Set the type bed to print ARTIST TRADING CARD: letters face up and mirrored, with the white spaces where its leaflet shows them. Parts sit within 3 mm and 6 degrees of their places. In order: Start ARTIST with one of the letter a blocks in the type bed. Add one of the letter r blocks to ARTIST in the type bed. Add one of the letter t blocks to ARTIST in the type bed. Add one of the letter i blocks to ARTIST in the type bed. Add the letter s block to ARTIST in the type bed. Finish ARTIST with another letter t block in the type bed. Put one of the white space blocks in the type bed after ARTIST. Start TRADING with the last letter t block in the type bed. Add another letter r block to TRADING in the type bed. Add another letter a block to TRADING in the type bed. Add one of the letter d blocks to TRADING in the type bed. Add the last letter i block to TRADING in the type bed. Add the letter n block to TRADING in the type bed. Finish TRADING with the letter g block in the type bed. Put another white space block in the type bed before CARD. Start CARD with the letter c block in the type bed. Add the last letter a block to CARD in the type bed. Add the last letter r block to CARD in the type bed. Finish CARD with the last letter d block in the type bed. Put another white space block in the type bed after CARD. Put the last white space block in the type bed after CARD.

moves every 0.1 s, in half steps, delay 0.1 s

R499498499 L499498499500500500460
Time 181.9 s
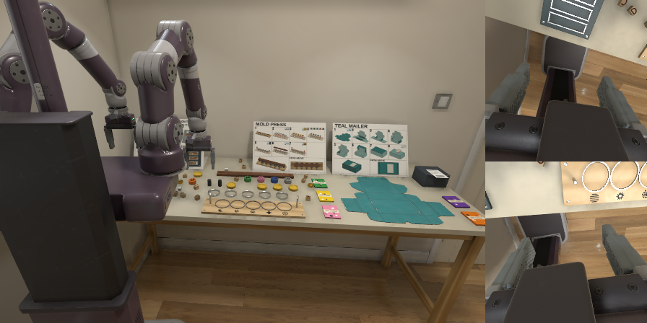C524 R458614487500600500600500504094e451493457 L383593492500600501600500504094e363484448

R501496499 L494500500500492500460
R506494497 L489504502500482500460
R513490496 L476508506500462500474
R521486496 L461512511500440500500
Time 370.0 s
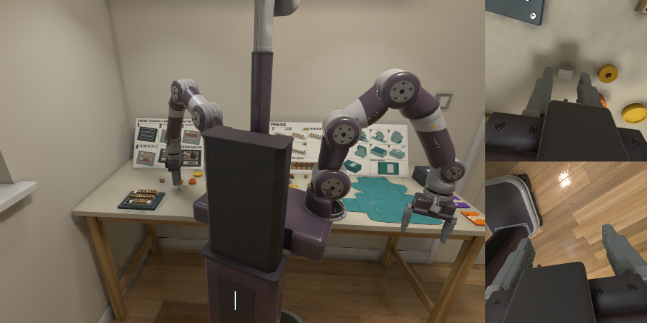C524 R640633408500600500589500455094e597522417 L419657534499600500499500600035e444540508

hold
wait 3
L500500500
hold
hold
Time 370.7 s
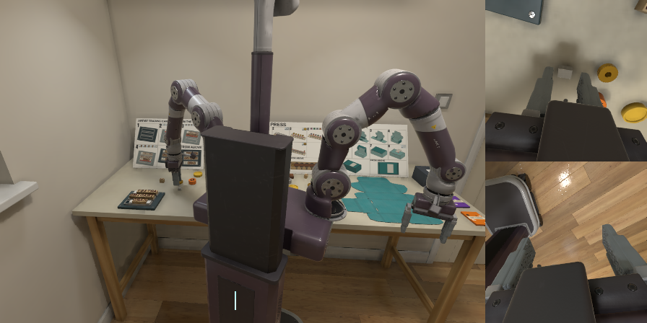C524 R640633408500600500589500455094e597522417 L419657534500600500499500600035e443540508

hold
L499514499501498501500
L499530499
L500530500
L501524499
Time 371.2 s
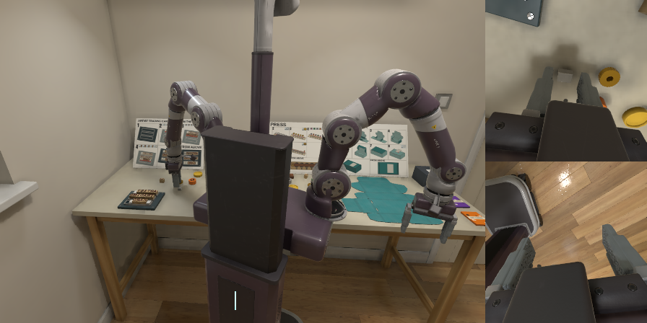C524 R640633408500600500589500455094e597522417 L418661534499600500498500600035e442543510

L501514499
L500506500
hold
hold
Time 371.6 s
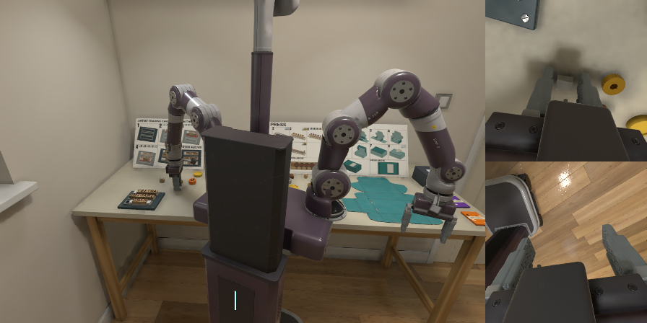C524 R640633408500600500589500455094e597522417 L418664534499600500498500600035e441545511

L500500500500500500483
hold
L501498499
L501498499500500500495
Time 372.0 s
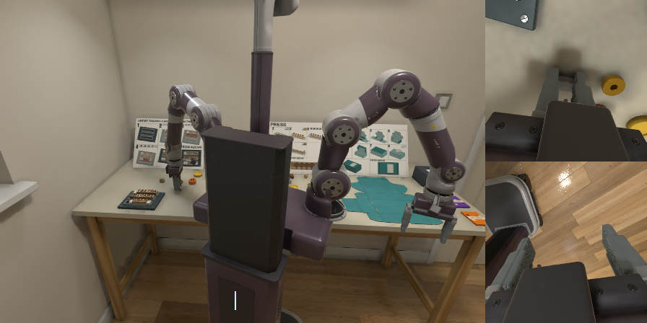C524 R640633408500600500589500455094e597522417 L418664534499600500498500600021e441545511

L500492500
L500454500
L501422499
L503444497
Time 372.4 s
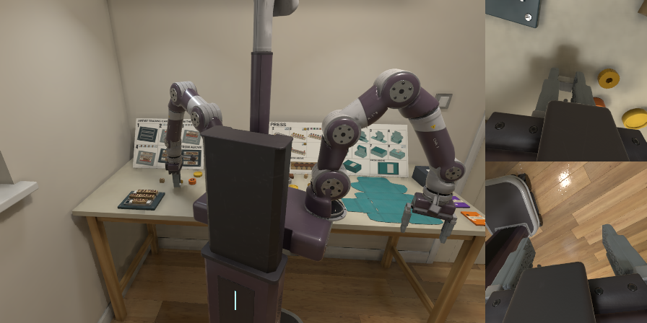C524 R640633408500600500589500455094e597522417 L418655534499600501498499600021e444538507

L501480499
hold
hold
hold
